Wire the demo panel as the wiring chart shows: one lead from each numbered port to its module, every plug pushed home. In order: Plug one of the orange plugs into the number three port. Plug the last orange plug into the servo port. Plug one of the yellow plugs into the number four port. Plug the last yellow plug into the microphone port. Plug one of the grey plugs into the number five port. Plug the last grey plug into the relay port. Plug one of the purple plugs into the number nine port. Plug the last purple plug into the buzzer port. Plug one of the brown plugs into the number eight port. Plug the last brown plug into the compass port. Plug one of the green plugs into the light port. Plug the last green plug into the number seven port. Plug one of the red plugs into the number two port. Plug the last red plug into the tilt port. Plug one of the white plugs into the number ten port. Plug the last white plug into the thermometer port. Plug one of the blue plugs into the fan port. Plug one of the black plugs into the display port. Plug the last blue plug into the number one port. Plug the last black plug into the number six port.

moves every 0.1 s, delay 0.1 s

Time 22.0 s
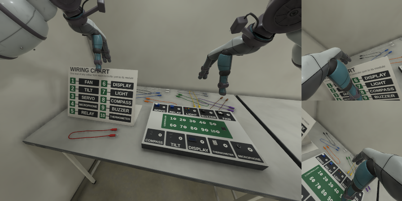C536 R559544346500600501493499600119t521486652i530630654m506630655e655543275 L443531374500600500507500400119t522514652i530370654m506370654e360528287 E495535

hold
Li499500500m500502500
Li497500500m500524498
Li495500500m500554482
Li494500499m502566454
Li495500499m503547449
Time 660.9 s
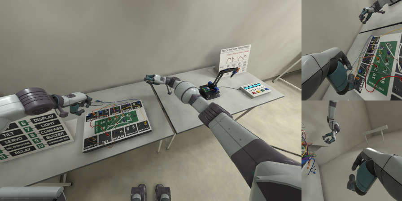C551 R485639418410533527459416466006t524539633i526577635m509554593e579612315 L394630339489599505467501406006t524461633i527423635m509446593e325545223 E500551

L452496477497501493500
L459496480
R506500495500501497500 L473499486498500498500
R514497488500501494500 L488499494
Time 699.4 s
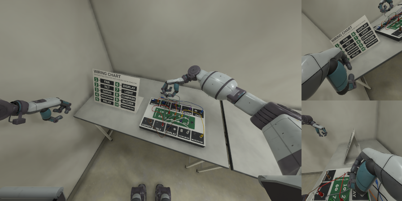C551 R527643378465574443414499552000t524542634i527568636m509556578e626592300 L372627328500600500466500406006t524461633i527423635m509446593e328548198 E500551

Rt500505498i501494497
hold
hold
R503501487506502496500 L521501505500504500500
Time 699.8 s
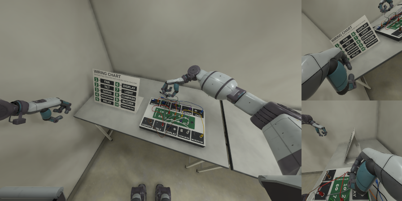C551 R527643378465574443414500552000t524542634i527568636m509556578e626592301 L372627328500600500466500406006t524461633i527423635m509446593e328548198 E500551

R505502474513505492500 L541503509499508500500
R507502469516506490500t501506497i501494496e540482467 L554503511499511501500
R506502472516506491500t501507497i501493496 L554503511499513501500
R505501476516506490500t501508496i502492495 L550503511500513500500
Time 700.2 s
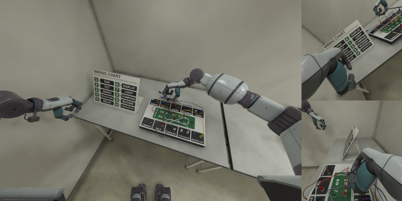C551 R529644369471586458418500557000t524542634i527568636m509556578e636588292 L388628331499600499455499411006t524461633i527423635m509446593e326546208 E500551

R503502477515507490500t501509496i502491495 L545504511500513499500
R503500479515507489500t501510495i502490494 L542504510501513499500
R503501479515506489500t501511494i502489493 L541503508501513499500
R504501480515506489500 L539502508502513498500
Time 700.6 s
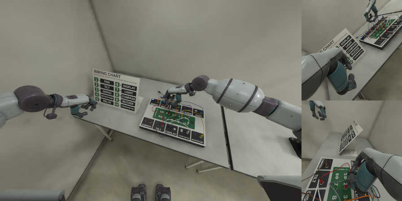C551 R531645361482596481423499564000t524542634i527568636m509556578e647581282 L407630335499600500439499421006t524461633i527423635m509446593e325544226 E500551

R503502480514506489500t501511495 L538502508502513498500
R503502481514506488500 L536503508502513497500
R503502481514506487500 L535503508503512497500e505496534
R503502481514507487500 L534503508503512497500
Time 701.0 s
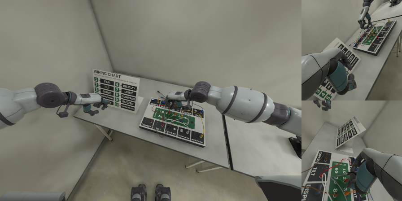C551 R533646354496600501429497570000t524542634i528568636m509556578e651580276 L422631338502600502425503433006t524461633i527423635m509446593e326543241 E500551

R502502482513507487500 L534501508504512497500
R502503482513507486500 L534503506504512496500
R502503482513507486500 L533503506504512496500
R503504481512507485500 L533502507504512495500e509499531
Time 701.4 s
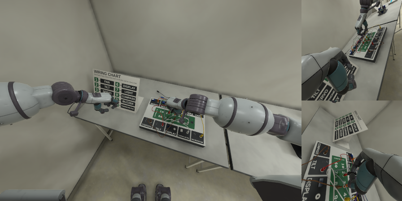C551 R534646348515597520436494576000t524542634i528568636m509556578e651584272 L437632342507599507416510447006t524461633i527423635m509446593e328542254 E500551

R503505481512507485500 L533502507505511495500e509500529
R502505481512507485500 L532502507505511494500e510501528
R503505480511507484500 L532502507505511494500
R502507480510507484500 L532503506506511494500
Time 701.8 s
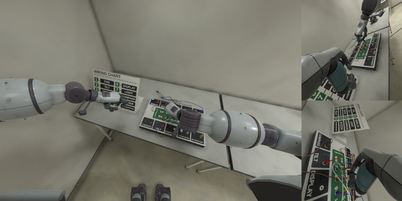C551 R536647340535588533443492582000t524542634i528568636m509556578e646593272 L450633344516598511409519463006t524461633i527423635m509446593e332542266 E500551

R502509479510507484500e476530508 L532502507506510494500
R503512479510508483500e474531507 L532502506506510493500
R503516479510508483500e472532505 L532502507506510492500
R502523483509508483500 L533503506507510492500
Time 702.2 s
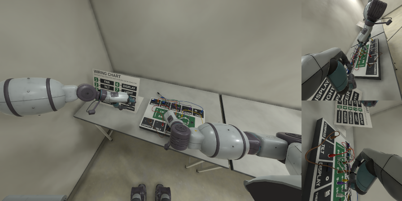C551 R538650332555573540450491586000t524542634i528568636m509556578e638605274 L464633347526595516407529479006t524461633i527423635m509446593e337546277 E500551

R501531487507507485500t502512494i502489494 L533503506507509492500
R500532493505504490500 L533503507507509491500
R500529497502502495500 L534502507507509491500
R501519499e496505499 L535503507507508491500
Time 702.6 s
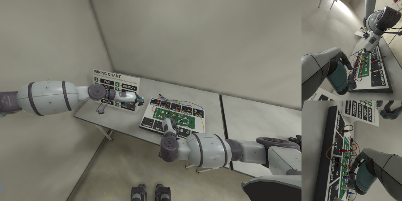C551 R539660328569560542455489589000t525543634i529568636m509556578e629616273 L478634350539590520409541494006t524461633i527423635m509446593e342558283 E500551

R501509500499500499500t500509496i500491495 L536503506507508490500
R501503500t500508497i500492496 L537504507507507490500e519544509
Rt500506497i500494497 L537504507507507489500e522545509
L539503508508507489500e526546508
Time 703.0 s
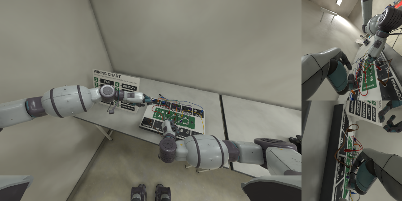C551 R540664328570559541456491589000t524543634i527568636m509556578e628617273 L494635353553582523415552509006t524461633i527423635m509446593e349575287 E500551

L541504508508507489500e530549507
L545504509508506489500e535550508
R500501500 L548505509507506489500e540551508
L551504510507505488500e545550508
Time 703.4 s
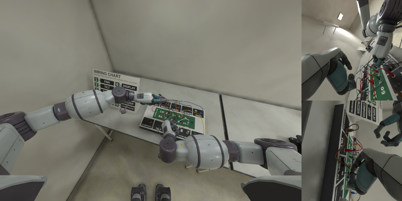C551 R540664328570559541456491589000t524542634i527568636m509556578e628617273 L512636356567570525426563523006t524461633i527423635m509446593e361593291 E500551

L552504511507504489500e551552504
L547505509504503492500e546542504
L538503507503501496500
L523501505
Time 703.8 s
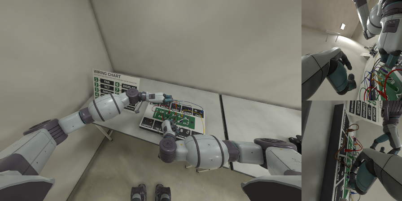C551 R539664328570559541456491589000t524542634i527568636m509556578e627617273 L532637360577558525437571532006t524461633i527423635m509446593e380613294 E500551

L510501502
L502500501500500500500
hold
hold
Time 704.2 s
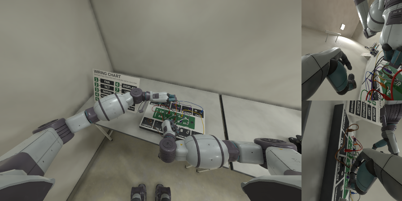C551 R540664328570559541456491589000t524542634i527568636m509556578e628617273 L537637362578558526437570533006t524461633i527423635m509446593e386616296 E500551

hold
hold
L479499495498498503500
L459497491496496507500e459471493
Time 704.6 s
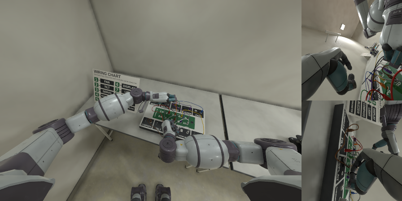C551 R539664328570559541456491589000t524542634i527568636m509556578e628617273 L536637361577558526437570532006t524461633i527423635m509446593e386616296 E500551

L446495489494495510500e448456493
R499498499 L448494489493495511500e452451494
R500491500 L451496490492495511500e457451493
R500482501 L456497491493494511500e462450494
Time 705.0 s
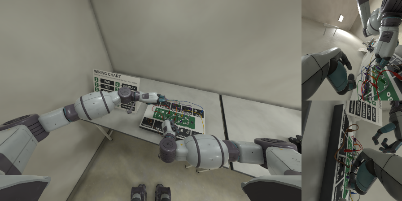C551 R540664328570559541455491589000t524542634i527568636m509556578e628617274 L516636357566570526425563522006t524461633i527423635m509446593e368601293 E500551

R500471502 L459498491493494511500
R499464505 L460496492492493511500
R497460512e500490516 L461496492492493510500
R497460518500499501500t501508497i501493496e499487519 L463497492493493510500
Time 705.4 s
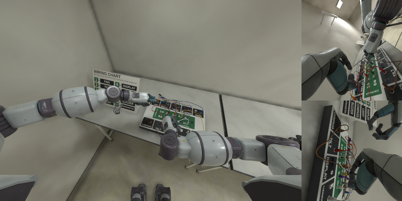C551 R539651329569559541455491589000t524542634i527568636m509556578e628615276 L498635354552582524415552508006t524461633i527423635m509446593e354581290 E500551

R496461524499497501500t501509496i502492495e501484519 L464498493493493510500
R496463527498496501500t501510496i502491495e502482518 L465496494492492509500
R496463529498495502500t501511495i502490494e503480518 L466496493492491509500e486455492
R496465529498495503500t502512495i502489494e505479516 L467498492493491509500e488457492
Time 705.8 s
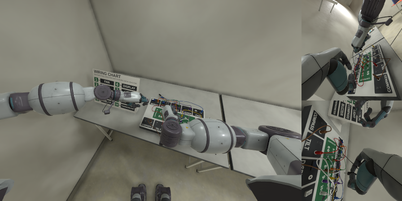C551 R538636339567561543452492587000t524543634i528568636m509556578e629609283 L482635350539590521409541493006t524461633i527423635m509446593e345563287 E500551

R496466531498494503500i502488493e506478515 L467497493493491508500e489462490
R496465532497493503500t501512494e506476514 L467497494493491508500e490468487
R496466531496493503500e507476513 L467498494493491508500e490475484
R496465531497492503500e507475512 L468497493494490507500e489481481
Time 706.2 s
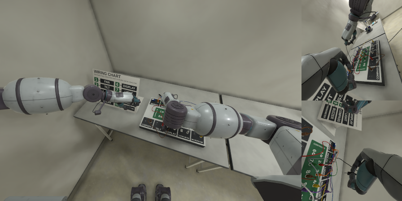C551 R536622352561565546444493583000t524543634i527568636m509556578e631600290 L468634347526595516407529477006t524461633i527423635m509446593e340548282 E500551

R496465530497492503500e507475511 L468498493494490507500e489487478
R496464529496492504500e507475511 L468498493494490506500e489492476
R496463528496492504500e506474510 L468497494494489506500
R496464528495492504500 L468498493494488506500
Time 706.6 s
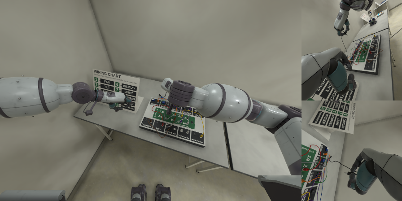C551 R534607364553569549436495577000t524543634i527568636m509556578e633589295 L454633345516598511410519462006t524461633i527423635m509446593e335542273 E500551

R496462527496492503500 L468497493495489505500
R497462527496492503500 L467498493495489505500
R497462525496492503500 L467498493496488504500
R497461525495492503500 L467497493496488504500
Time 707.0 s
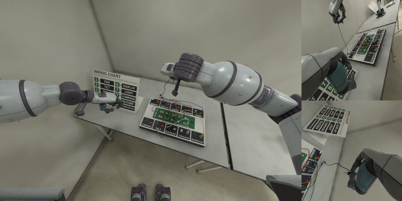C551 R532593375545574550428498569000t524543634i527568636m509556578e634580300 L441633342508600506416510446006t524461633i527423635m509446593e331541261 E500551

R497460524495492503500e498476513 L466498492496488504500
R497460524496493503500e497476513 L465498493497488503500
R496461524496494503500 L464498492497487503500
R496461523497495503500 L464497492497487503500
